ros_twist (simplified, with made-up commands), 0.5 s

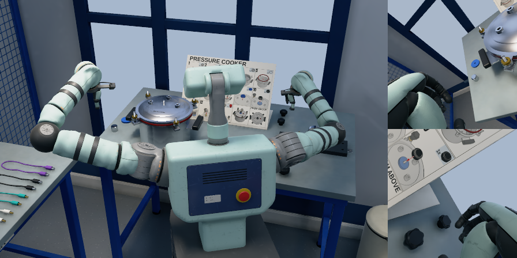R 619 -453 945, 0 0 -100, 100 -9 0, 30, tips 13 10 91, 13 69 91, 5 37 62. L 464 374 1117, 0 0 -100, -100 0 0, 18, tips 14 -18 91, 14 -60 92, 5 -37 63. Base. Camera -1075 259 1924, 84 -14 -52, -17 -99 -1

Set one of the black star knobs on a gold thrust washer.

right_twist: {linear: {x: 0.000, y: -0.001, z: 0.000}, angular: {x: 0.00, y: 0.00, z: 0.00}}
right_gripper: {position: 0.030}
right_thumb: {thumb_x: 0.000, thumb_y: 0.000, thumb_z: 0.000}
right_index: {index_x: 0.000, index_y: 0.000, index_z: 0.000}
right_middle: {middle_x: 0.000, middle_y: 0.000, middle_z: 0.000}
left_twist: {linear: {x: 0.000, y: -0.001, z: 0.000}, angular: {x: 0.00, y: 0.00, z: 0.00}}
left_gripper: {position: 0.018}
left_thumb: {thumb_x: 0.000, thumb_y: 0.000, thumb_z: 0.000}
left_index: {index_x: 0.000, index_y: 0.000, index_z: 0.000}
left_middle: {middle_x: 0.000, middle_y: 0.000, middle_z: 0.000}
cmd_vel: {linear: {x: 0.055, y: -0.179}, angular: {z: 0.297}}
